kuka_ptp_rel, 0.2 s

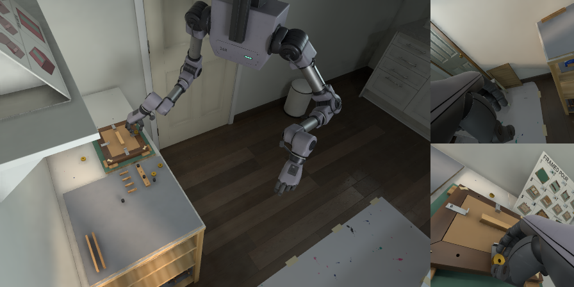R joints -17 12 98 -23 -60 64, 358 -416 65, 2 -2 -100, 64 -77 3, 21, tips 16 30 124, 22 64 125, 5 66 124, -12 42 57, -28 40 51. L joints -20 42 122 25 -59 24, 401 402 202, 0 -1 -100, -100 1 0, 34, tips 15 -23 124, 23 -71 125, 5 -71 125, -11 -40 66, -27 -38 60. Torso joints 709. Base. Camera 1126 388 1142, -63 -26 -73, -46 88 8

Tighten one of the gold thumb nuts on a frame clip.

R: PTP_REL {A1 -4.48, A2 7.59, A3 2.97, A4 17.21, A5 12.04, A6 -22.49}
R: GRIP(25.3)
R: SET_thumb({thumb_x -0.2, thumb_y -1.7, thumb_z -1.0})
R: SET_index({index_x 0.0, index_y 2.1, index_z 0.0})
R: SET_middle({middle_x 0.0, middle_y 1.2, middle_z 0.0})
L: PTP_REL {A1 -0.05, A2 0.06, A3 0.01, A4 0.01, A5 0.04, A6 0.05}
L: GRIP(34.0)
